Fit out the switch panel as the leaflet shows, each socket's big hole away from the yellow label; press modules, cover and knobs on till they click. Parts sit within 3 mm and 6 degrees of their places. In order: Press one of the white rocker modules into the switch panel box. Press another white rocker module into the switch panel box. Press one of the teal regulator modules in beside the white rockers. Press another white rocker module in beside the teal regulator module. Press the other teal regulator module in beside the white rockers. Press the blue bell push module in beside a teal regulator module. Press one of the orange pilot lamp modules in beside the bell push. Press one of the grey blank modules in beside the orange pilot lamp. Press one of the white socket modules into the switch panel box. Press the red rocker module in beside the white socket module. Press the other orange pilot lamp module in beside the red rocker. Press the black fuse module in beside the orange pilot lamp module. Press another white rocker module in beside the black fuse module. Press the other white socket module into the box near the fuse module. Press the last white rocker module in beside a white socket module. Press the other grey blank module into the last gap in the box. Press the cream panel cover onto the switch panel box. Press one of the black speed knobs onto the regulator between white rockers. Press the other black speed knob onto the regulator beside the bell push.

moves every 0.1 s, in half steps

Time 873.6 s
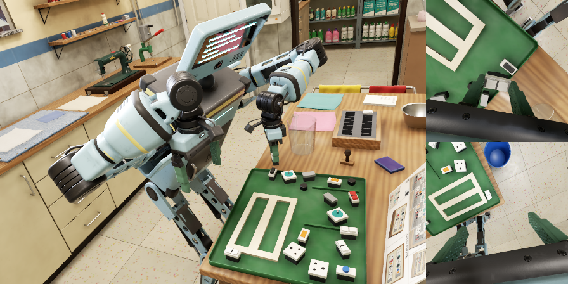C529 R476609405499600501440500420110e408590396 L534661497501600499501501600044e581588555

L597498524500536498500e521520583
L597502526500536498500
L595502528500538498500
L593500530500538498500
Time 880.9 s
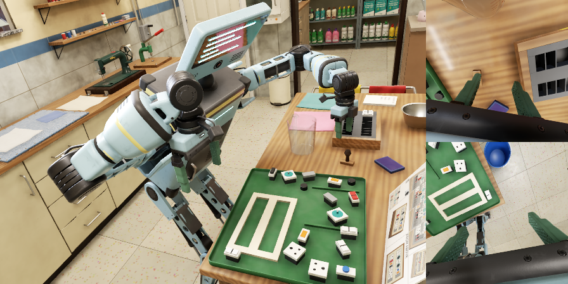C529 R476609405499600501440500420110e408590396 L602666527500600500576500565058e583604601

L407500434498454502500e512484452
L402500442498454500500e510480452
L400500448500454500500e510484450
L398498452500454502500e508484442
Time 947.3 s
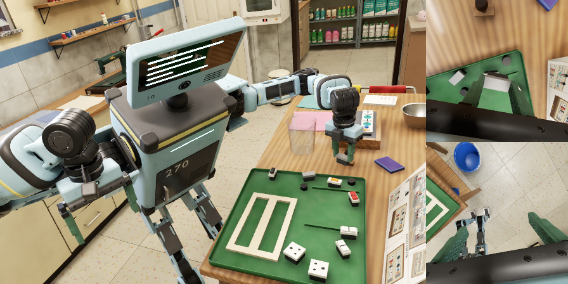C529 R427609373500600501422500438110e359589382 L589661484501600500562500422044e576616559

L567498585500480500500
L567500587500480500500
L565500587500482500500
L567500587502482500500e476500541
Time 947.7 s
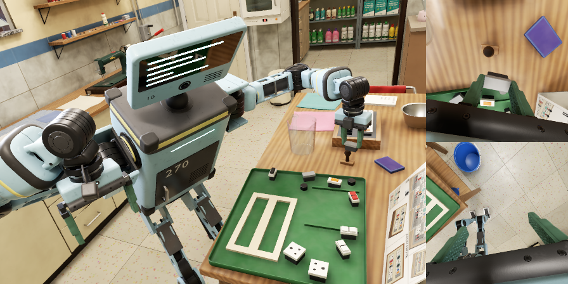C529 R427609373500600501422500438110e359589382 L603661502500600500573500432044e570614572

L567500585502480500500e479502533
L567500585500480500500e481498527
L567498587500480498500e483494523
L565504587502480498500e487498520
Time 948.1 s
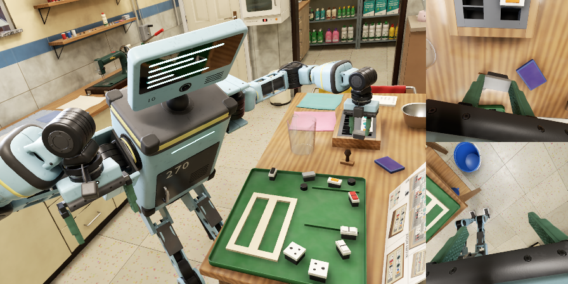C529 R427609373500600501422500438110e359590381 L617661521499600500582501443044e566614578

L563510583502482500500e494500512
L557518574500484500500e500500504
L549524564500484500500e500502502
L536524549500488498500
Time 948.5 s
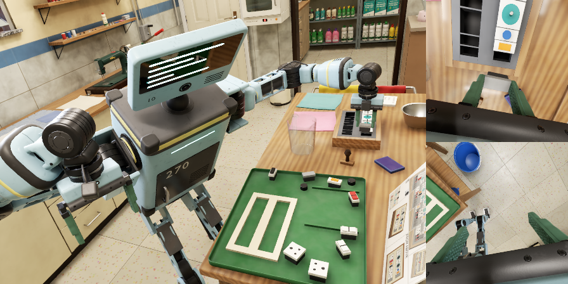C529 R427609373500600501422500438110e359590381 L629665537499600500589501454044e565614579

L527520533502492498500
L515514521502494500500
L510508510
L504504504
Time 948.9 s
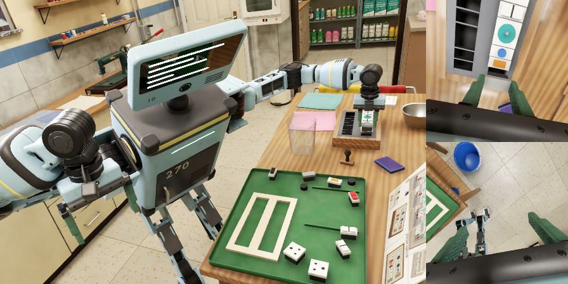C529 R427609373500600501422500438110e359590381 L633668542499600500591501459044e565615578

hold
L500500500
hold
L500502500
L498514502500498500500
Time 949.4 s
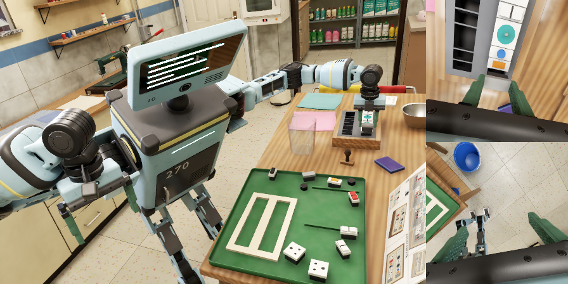C529 R427609373500600501422500438110e359590381 L633669542499600500591501459044e565615578

L498524504
L500522502
L500516500
L500514500
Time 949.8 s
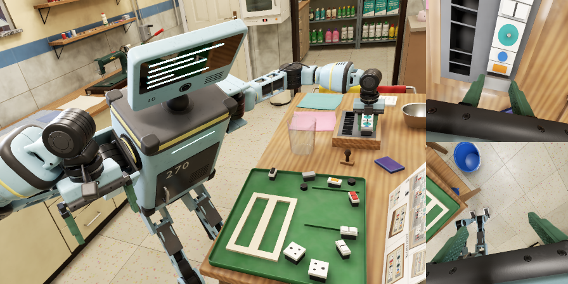C529 R427609373500600501422500438110e359590381 L633673543499600500591501459044e565615578

L500516500
L500518500
L500518500
L500514502
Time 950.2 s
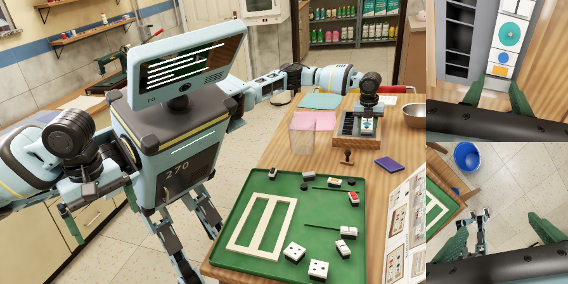C529 R427609373500600501422500438110e359590381 L633676543499600500591501459044e565615578

L500510502500500500514
L500506500500500500509
L500502500
hold
hold
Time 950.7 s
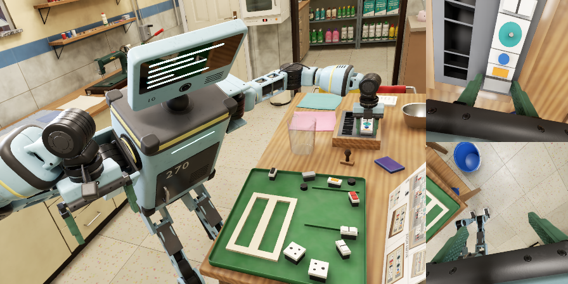C529 R427609373500600501422500438110e359590381 L633677543499600500591501459053e565615578

L500496500
hold
L500496500
L500496500500500500460
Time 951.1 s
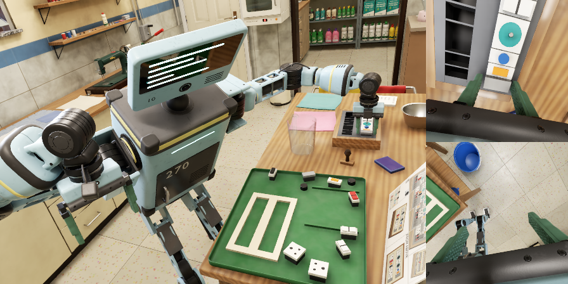C529 R427609373500600501422500438110e359590381 L633677543499600500591501459053e565615578

L500498500498500500460
L500500500498500500460
L500500500500500500490
L500502500500500500490
L500512500500500500490
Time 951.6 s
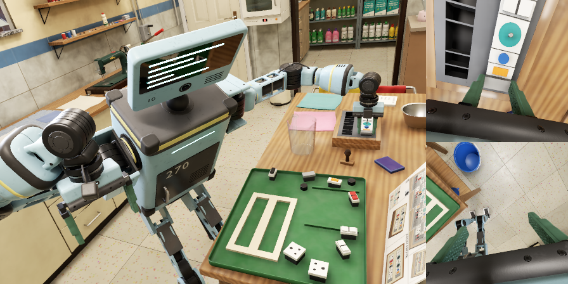C529 R427609373500600501422500438110e359590381 L633676543499600499591500459044e565615579

L500522500
L500526500
L500524500
L500510500
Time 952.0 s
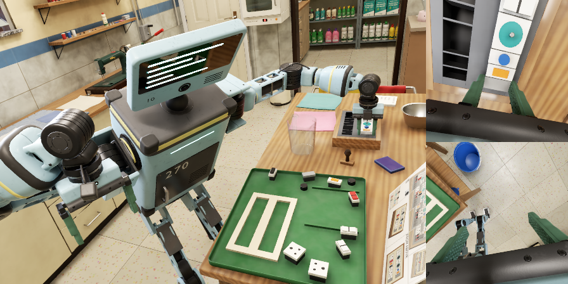C529 R427609373500600501422500438110e359590381 L633678543500600499591500459044e565615578

L500500500
L500498500
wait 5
L500496500
L502496500
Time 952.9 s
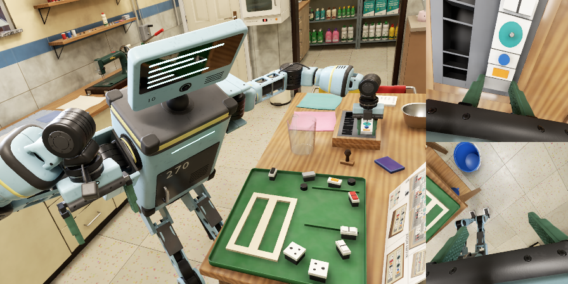C529 R427609373500600501422500438110e359590381 L633678543499600499591500459044e565615579

hold
hold
L502496500500500500514
hold
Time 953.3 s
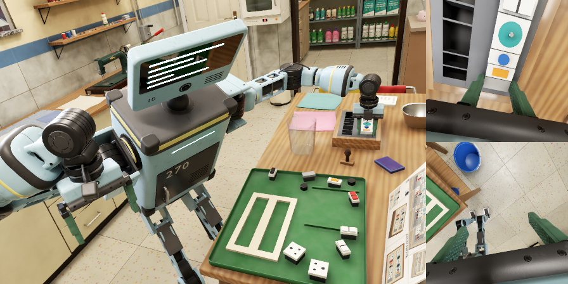C529 R427609373500600501422500438110e359590381 L633678543499600499591501459054e565615578

hold
hold
L498488500
L498466500500498500500
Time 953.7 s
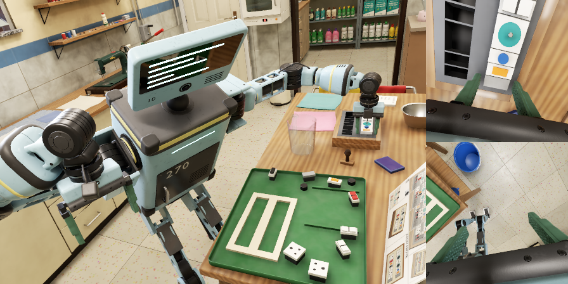C529 R427609373500600501422500438110e359590381 L633676543499600499591501459058e565615578

L491452484500486500500
L474452453500472500500
L459464426500462500500
L451480412500458500500
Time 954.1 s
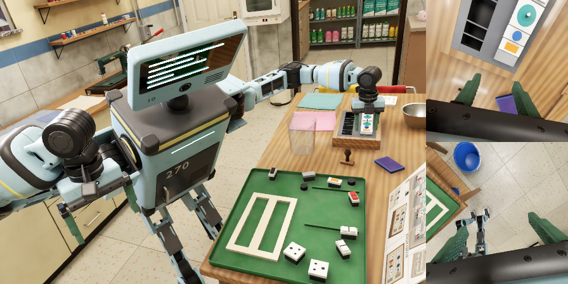C529 R427609373500600501422500438110e359590381 L627667532500600500598500480058e565614578

L448492406498456500500
L446498404498454500500
L446500406498454502500
L446500404498454502500
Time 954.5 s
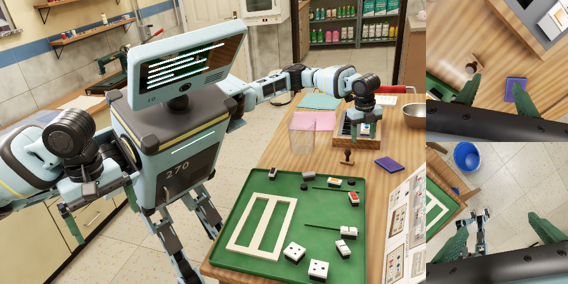C529 R427609373499600501422500438110e359590381 L615666511500600499599500514058e568615574

L446502404498454502500
L446502404498454500500e528504455
L446500404498454500500e528500447
L446498404498454500500
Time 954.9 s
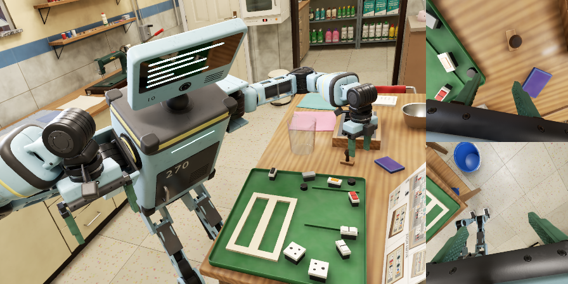C529 R427609373500600501422500438110e359590381 L604666491501600499589500546058e574617564

L444502404500454502500
L446500404498454502500
L446500404498454502500
L446502406498456502500e519502419
